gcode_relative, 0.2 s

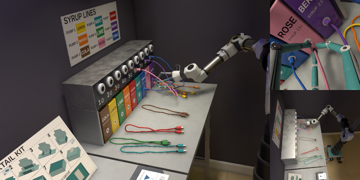R 753 -380 948, 92 -6 -39, -40 -23 -89, 11, tips 0 -17 197, 7 4 198, -9 5 198. Base. Camera 143 1255 1681, 40 -82 -41, -91 -39 -10

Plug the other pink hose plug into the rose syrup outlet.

G91 G1 X4.0 Y4.2 Z-2.0 A0.0 B0.0 C0.0 S25.6
